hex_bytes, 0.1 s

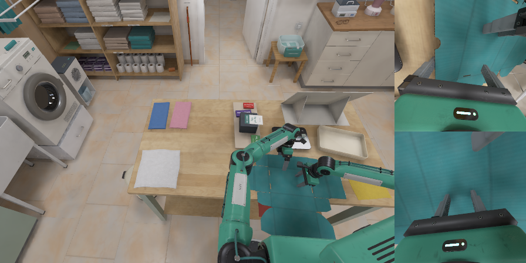R 518 1088 421, -26 97 3, 12 0 99, 50. L 445 1066 527, -5 91 -42, -11 -42 -90, 110. Base. Camera 1988, -4 81 58, 100 5 0

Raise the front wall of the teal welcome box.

8008008008008008008AF800800800800800800000800800800
